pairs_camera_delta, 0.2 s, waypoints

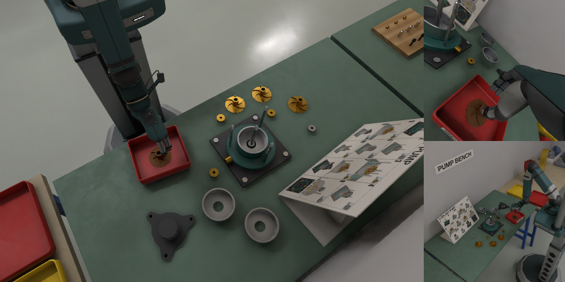R -151 1 822, 0 45 89, 48 78 -40, 40, tips 15 19 124, 21 74 125, 4 74 125. Base. Camera 837, 0 -45 -89

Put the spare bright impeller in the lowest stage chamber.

position x=+41 y=-28 z=-15 rotation rx=+0.0 ry=-2.9 rz=-5.8 grip=+1 thumb thumb_x=+0 thumb_y=+0 thumb_z=+0 index index_x=+0 index_y=+0 index_z=+0 middle middle_x=+0 middle_y=+0 middle_z=+0 | base forward=+0 left=+0 turn_left=+0.0
